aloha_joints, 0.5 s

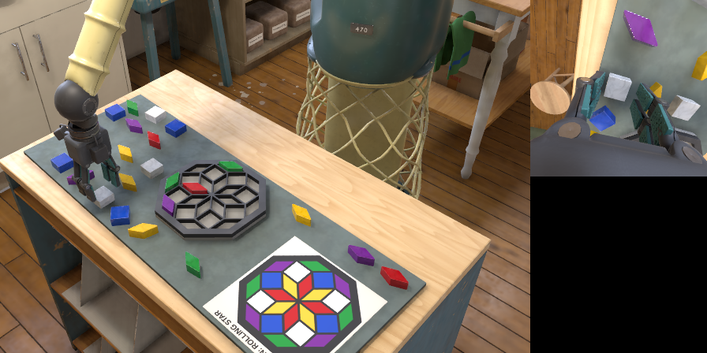R joints 130 15 -11 88 -1 -41 -84, 798 -469 61, -1 0 -100, -91 40 1, 55. Torso joints 654. Base. Camera 1649 229 987, -71 -25 -66, -32 95 -1
[2.264, 0.268, -0.194, 1.530, -0.024, -0.713, -1.465, 0.49, 0.654, 0.000, 0.000, 0.000]

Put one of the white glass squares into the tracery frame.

[2.241, 0.272, -0.188, 1.526, -0.025, -0.694, -1.463, 0.49, 0.655, 0.000, 0.000, 0.000]
